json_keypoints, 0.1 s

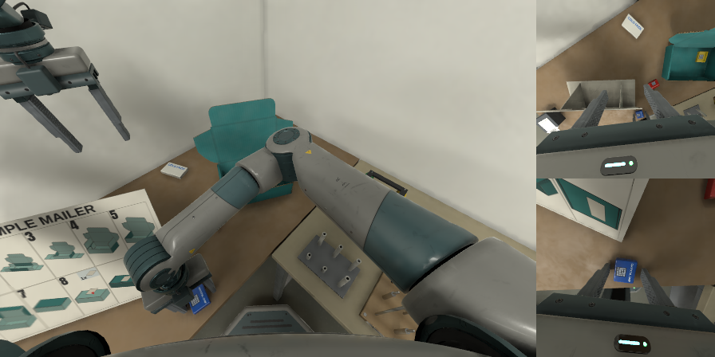R 228 186 18, -6 -4 -100, 54 -84 0, 72. L 488 359 352, 0 0 -100, 40 -92 0, 84. Base. Head -2 50. Camera 132 1 628, 64 -2 -77, -4 -100 0
{"right": {"points": [235.1, 190.6, 137.8, 203.2, 224.7, 18.1, 252.8, 147.6, 18.1]}, "left": {"points": [487.4, 359.3, 472.2, 508.4, 311.4, 352.3, 466.8, 406.8, 352.1]}, "base": [0.0, 0.0, 0.000], "head": [-0.036, 0.872]}

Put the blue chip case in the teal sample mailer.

{"right": {"points": [235.1, 191.2, 138.0, 203.8, 224.2, 18.3, 252.1, 149.2, 18.3]}, "left": {"points": [487.4, 359.4, 472.1, 508.5, 311.5, 352.3, 466.8, 406.9, 352.0]}}
